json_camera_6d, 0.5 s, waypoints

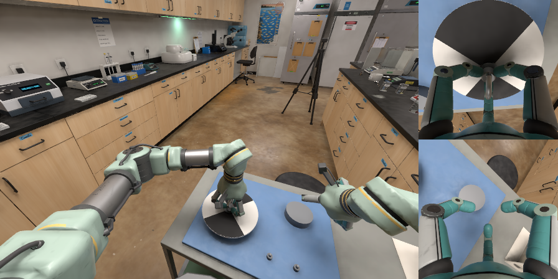R 344 185 518, 17 31 94, 98 7 -20, 49, tips 0 -33 134, 28 16 133, -28 16 133. L 74 243 614, 0 84 54, -100 -2 3, 20, tips 0 19 132, 15 -10 133, -16 -8 132. Base. Camera 601, 0 -84 -55
{"right": {"position": [0.344, 0.185, 0.518], "rotation": [0.127, -0.950, 0.286, 0.977, 0.070, -0.203], "gripper": 0.049, "thumb": [0.000, -0.033, 0.134], "index": [0.028, 0.016, 0.133], "middle": [-0.028, 0.016, 0.133]}, "left": {"position": [0.074, 0.243, 0.614], "rotation": [-0.032, 0.543, -0.839, -0.999, -0.015, 0.028], "gripper": 0.020, "thumb": [0.000, 0.019, 0.132], "index": [0.015, -0.010, 0.133], "middle": [-0.016, -0.008, 0.132]}, "base": [0.000, 0.000, 0.000]}

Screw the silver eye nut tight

{"right": {"position": [0.344, 0.185, 0.517], "rotation": [0.128, -0.950, 0.286, 0.977, 0.071, -0.203], "gripper": 0.050, "thumb": [0.000, -0.033, 0.133], "index": [0.029, 0.017, 0.133], "middle": [-0.028, 0.016, 0.133]}, "left": {"position": [0.074, 0.242, 0.613], "rotation": [-0.941, 0.183, -0.285, -0.339, -0.513, 0.789], "gripper": 0.004, "thumb": [0.000, 0.011, 0.127], "index": [0.004, -0.001, 0.124], "middle": [-0.004, -0.003, 0.123]}, "base": [0.000, 0.000, 0.000]}
